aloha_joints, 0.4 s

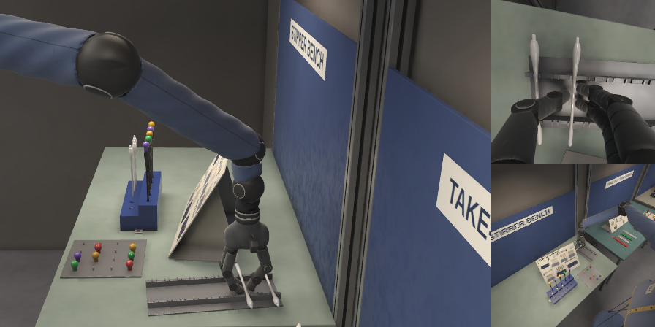R joints 88 48 -123 76 -56 6 -48, 812 -526 33, 0 0 -100, -98 20 0, 9, tips 0 -16 177, 15 15 178, -15 15 178. Torso joints 912. Base. Camera 268 -1819 866, 36 87 -34, 93 -37 3
[1.529, 0.843, -2.148, 1.327, -0.970, 0.104, -0.845, 0.06, 0.000, -0.016, 0.177, 0.015, 0.015, 0.178, -0.015, 0.015, 0.178, 0.912, 0.000, 0.000, 0.000]

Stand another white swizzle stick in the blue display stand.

[1.530, 0.843, -2.147, 1.328, -0.970, 0.103, -0.845, 0.00, 0.000, -0.010, 0.176, 0.015, 0.008, 0.177, -0.015, 0.009, 0.177, 0.912, 0.000, 0.000, 0.000]
